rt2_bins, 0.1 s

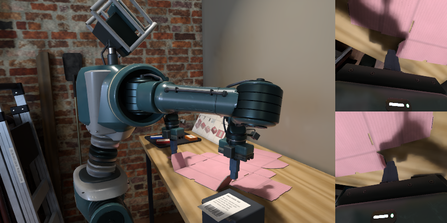R 357 -262 64, -1 6 -100, 18 -98 -6, 0. L 295 58 63, 1 -6 -100, 18 -98 6, 0. Base. Camera -169 -824 404, 44 89 -14, 89 -45 -4

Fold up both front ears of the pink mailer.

0 126 138 128 135 130 128 255 131 118 128 121 127 128 254 128 128 128
